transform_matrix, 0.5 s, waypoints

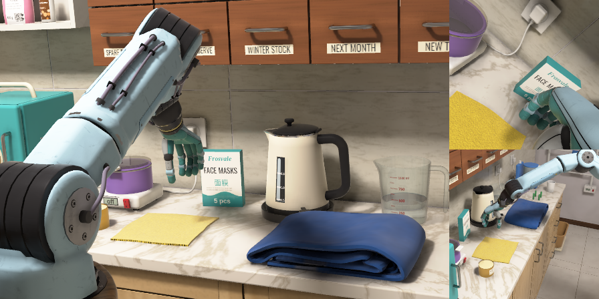R 594 677 132, -2 -2 -100, 65 76 -3, 56, tips 15 12 124, 21 82 125, 4 83 125, -12 83 122, -28 85 109. Camera 162 -934 561, 32 92 -22, 94 -34 -6
matrix: -0.759 0.650 -0.023 0.594 0.651 0.759 -0.024 0.677 0.002 -0.033 -0.999 0.132; gripper: 0.056; thumb: 0.015 0.012 0.124; index: 0.021 0.082 0.125; middle: 0.004 0.083 0.125; ring: -0.012 0.083 0.122; little: -0.028 0.085 0.109

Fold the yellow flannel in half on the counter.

matrix: -0.765 0.644 -0.023 0.601 0.644 0.764 -0.024 0.725 0.002 -0.033 -0.999 0.052; thumb: 0.015 0.011 0.124; middle: 0.004 0.082 0.125; little: -0.028 0.085 0.110
